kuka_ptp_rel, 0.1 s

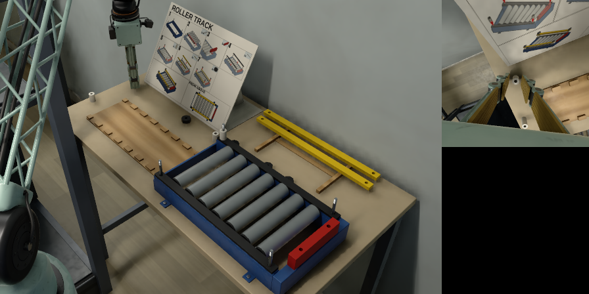R joints -40 53 77 0 50 70, 741 603 36, 0 0 -100, -50 -87 0, 36. Torso joints 55. Camera -42 -694 990, 52 55 -65, 73 -68 0

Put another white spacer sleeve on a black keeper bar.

; hold
